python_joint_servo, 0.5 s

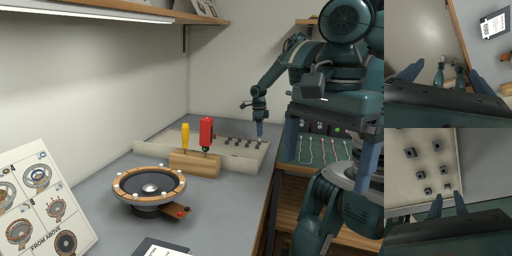R joints 70 143 -135 80 123 -47 -30, -201 -614 64, -7 10 -99, -81 -59 0, 28. L joints 102 32 -83 96 -79 102 -115, 457 120 336, 0 0 -100, 0 -100 0, 110. Torso joints 468. Base. Camera 852 353 524, -53 -79 -30, -83 55 2
right.servo_j([1.230, 2.490, -2.365, 1.393, 2.145, -0.819, -0.526])
right.gripper.move(0.028)
left.servo_j([1.773, 0.565, -1.456, 1.675, -1.374, 1.772, -2.002])
left.gripper.move(0.110)
torso.move(0.468)
base.move(0.000, 0.000, 0.000)

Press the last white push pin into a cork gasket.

right.servo_j([1.254, 2.480, -2.388, 1.380, 2.135, -0.805, -0.520])
